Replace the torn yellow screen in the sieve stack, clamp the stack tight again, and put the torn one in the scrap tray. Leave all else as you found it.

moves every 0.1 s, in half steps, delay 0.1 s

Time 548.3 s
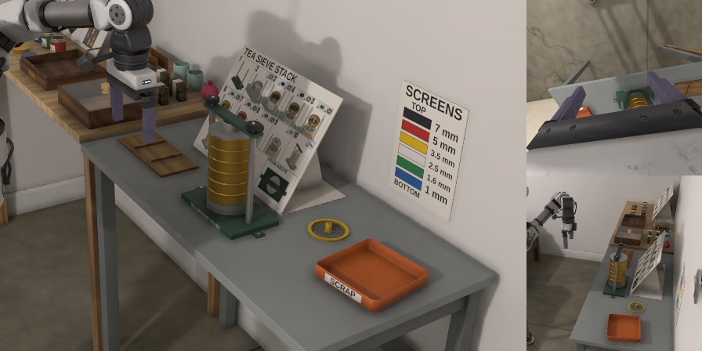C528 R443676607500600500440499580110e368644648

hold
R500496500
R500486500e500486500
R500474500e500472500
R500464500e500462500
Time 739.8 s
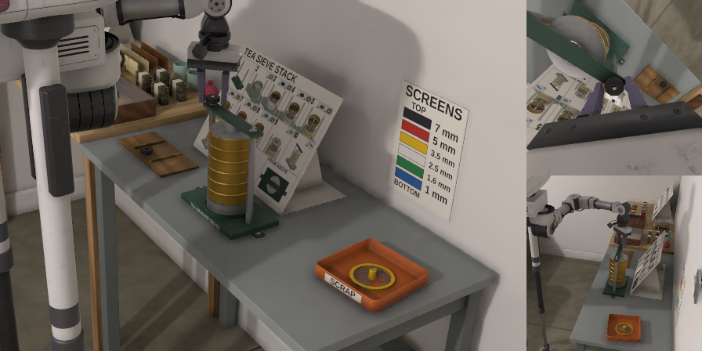C528 R477689679500600500400500500039e392643661

R500500500500388500500e497490498
R500500500500388500500
R500500500500388500500
R500500500500388500500
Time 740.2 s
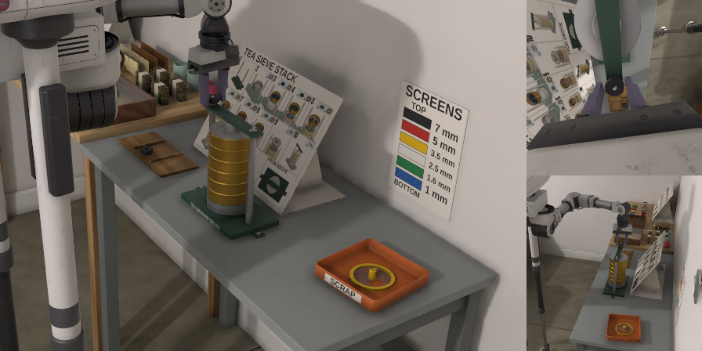C528 R478689679500600500434500425039e391640660

R500500500500390500500
R499500502500390500500e501488498
R500500500500388500500
R500500500500388500500
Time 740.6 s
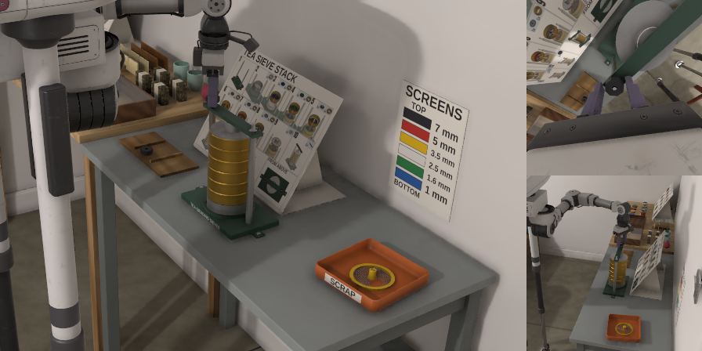C528 R477689679500600500512500401039e391636660

R500500500499388502500
R500500500499388502500
R500500500502388501500
R500498500502388501500
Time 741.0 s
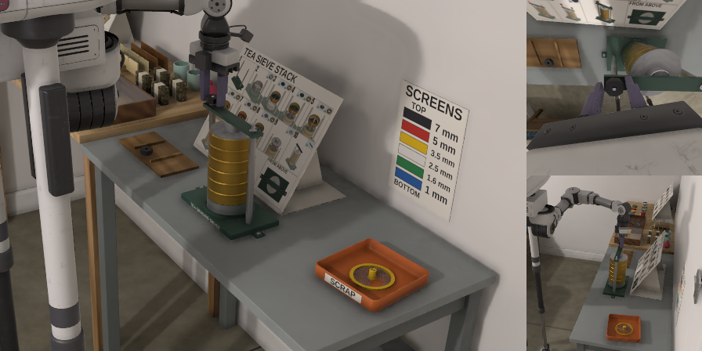C528 R478689679500600500582500443039e391632659

R500500500500388500500
R500500500500388500500e500482496
R500500500500388500500
R500500500500390500500
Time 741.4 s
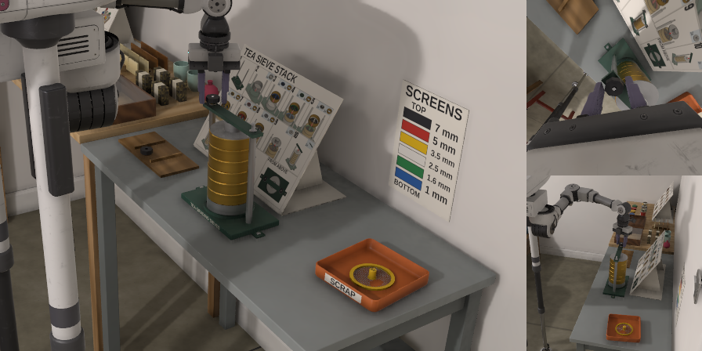C528 R478689679500600500597500524039e392627658

R500500500500390500500
R500498500500388500500
R500500500500396500480
R500500500500436500500
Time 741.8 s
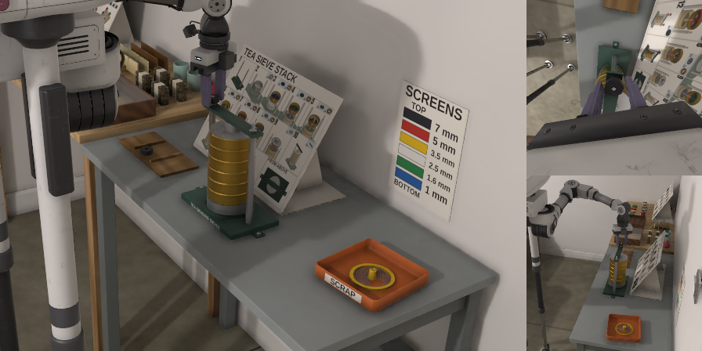C528 R477689679500600500547500588039e392620656

hold
hold
R502500501500510500500
R502500501500550500500
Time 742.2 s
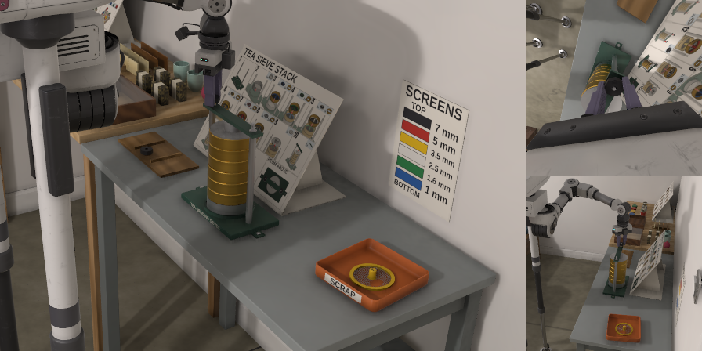C528 R477689679500600500531500595029e393618655

R502500501500590500500e496530510
R502500501500608500500
R502500501500612500500
R502500501500614500500
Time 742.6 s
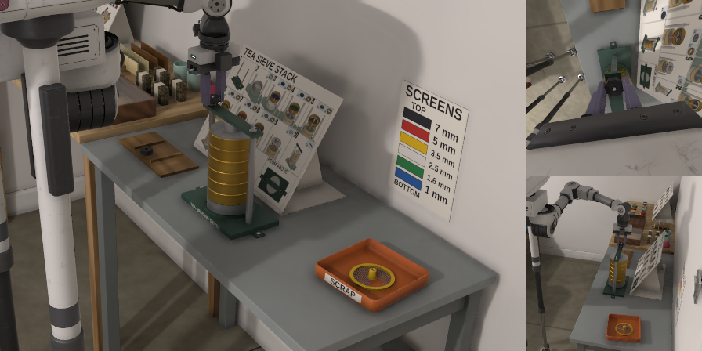C528 R477689679500600500582500557029e392623657

R500500500500614500500
R500500500500614500500
R500500500500612500500e500532507
R500500500500612500500
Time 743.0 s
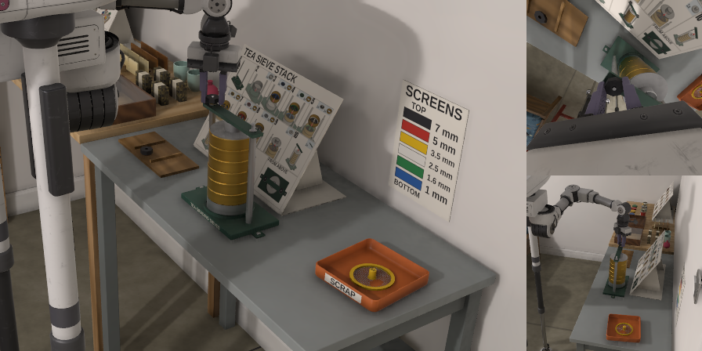C528 R477689679500600500597500475029e391628658

R500500500498612499500
R500500500498612499500
R500500500498610499500
R500500500498610499500
